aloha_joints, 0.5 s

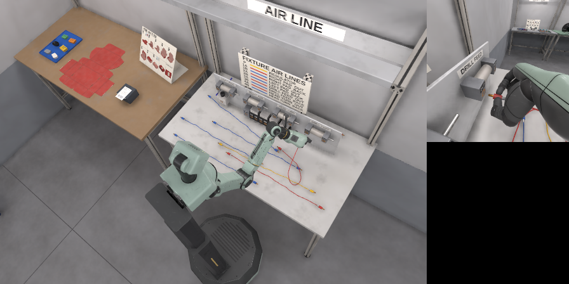R joints -4 28 99 -35 -92 84, 753 -61 183, 53 8 -85, 15 -99 0, 0, tips 22 41 129, 25 67 131, 8 54 76, -14 52 67. Torso joints 698. Base. Camera -129 -599 1925, 24 46 -86, 73 -67 -15
[-0.078, 0.488, 1.732, -0.608, -1.607, 1.474, 0.00, 0.022, 0.041, 0.129, 0.025, 0.067, 0.131, 0.008, 0.054, 0.076, -0.014, 0.052, 0.067, 0.698, 0.000, 0.000, 0.000]

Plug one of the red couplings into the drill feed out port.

[-0.073, 0.489, 1.728, -0.596, -1.594, 1.474, 0.00, 0.022, 0.046, 0.127, 0.026, 0.062, 0.129, 0.008, 0.054, 0.075, -0.014, 0.052, 0.067, 0.698, 0.000, 0.000, 0.000]
